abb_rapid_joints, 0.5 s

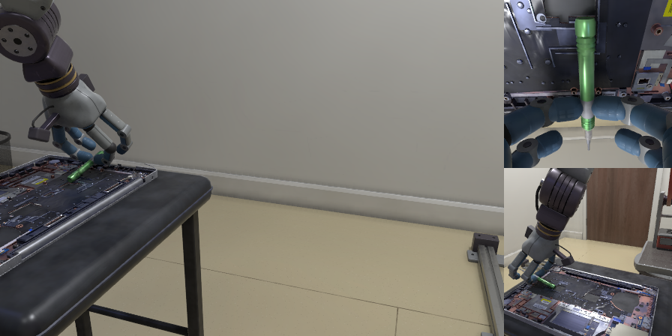R joints 24 99 46 -52 34 21, 876 -387 506, 0 -48 -88, 100 -1 1, 6, tips 18 -11 130, 18 11 131, -18 32 140, -18 -31 140. Torso joints 436. Camera 374 237 751, 31 -89 -34, -94 -33 0
MoveAbsJ [23.8,98.7,46.3,-52.0,33.9,20.8], vmax, fine, tool0;
g_MoveTo 5.8;
Set_thumb [18.4,-11.0,130.3];
Set_index [18.4,10.8,130.5];
Set_middle [-18.4,31.5,140.0];
Set_ring [-18.4,-31.3,139.6];
Set_torso [436.0];

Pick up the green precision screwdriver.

MoveAbsJ [23.7,100.0,44.7,-51.6,34.2,20.5], vmax, fine, tool0;
g_MoveTo 0.0;
Set_thumb [18.4,-6.4,127.7];
Set_index [18.4,5.4,127.9];
Set_middle [-18.4,31.6,140.0];
Set_ring [-18.4,-30.8,139.9];
